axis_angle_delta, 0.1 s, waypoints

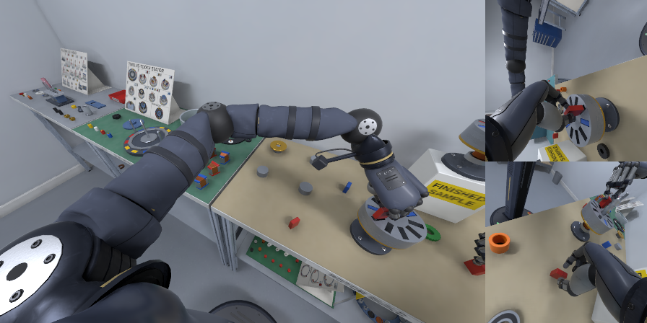R 522 -449 51, 0 0 -100, -24 97 0, 12, tips 15 28 124, 15 66 125, 6 43 74, -10 40 66, -22 39 60. L 470 -170 166, 31 -42 -85, 80 59 0, 1, tips 15 -35 124, 16 -56 125, 7 -45 63, -10 -42 56, -22 -42 50. Base. Camera 123 39 521, 64 34 -69, 47 -88 0

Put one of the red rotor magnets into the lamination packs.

right position: -0.1 -0.1 -0.9; gripper: 1.2; thumb: 0.0 0.0 0.0; index: 0.0 0.0 0.0; middle: 0.0 0.1 -0.1; ring: 0.0 0.0 0.0; little: 0.0 0.0 0.0
left position: -0.1 -0.1 -1.0; rotation: -0.01 -0.11 0.99 0.6; gripper: 0.0; thumb: 0.1 -1.2 -0.4; index: 0.2 1.2 -0.5; middle: 0.0 0.0 0.0; ring: 0.0 0.0 0.0; little: 0.1 0.1 0.1
base: 0.0 0.0 -0.1
